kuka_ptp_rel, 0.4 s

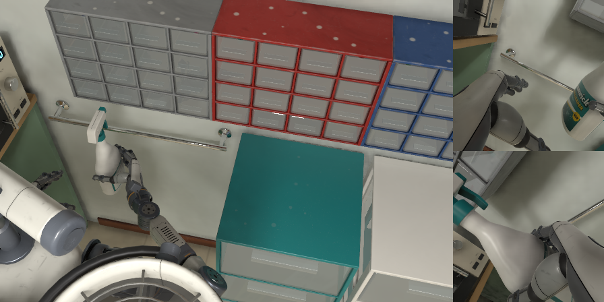R joints 19 36 -53 105 136 11 -14, 460 34 947, 21 97 -10, 98 -21 2, 96, tips 14 -7 124, 20 106 124, 3 104 126, -14 104 122, -27 98 106. L joints -38 13 0 130 11 -16 64, 374 141 896, 61 -65 -45, -77 -62 -16, 96, tips 15 12 123, 21 -106 124, 4 -106 125, -13 -107 122, -28 -104 102. Torso joints 588. Camera -272 -450 2070, 60 11 -79, 21 -98 2

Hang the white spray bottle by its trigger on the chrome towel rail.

R: PTP_REL {A1 -0.15, A2 0.02, A3 0.16, A4 0.05, A5 0.11, A6 -0.08, A7 -0.18}
R: GRIP(82.1)
L: PTP_REL {A1 -0.17, A2 0.03, A3 -0.15, A4 0.04, A5 -0.54, A6 0.16, A7 0.45}
SET_torso({t1 -35.8})
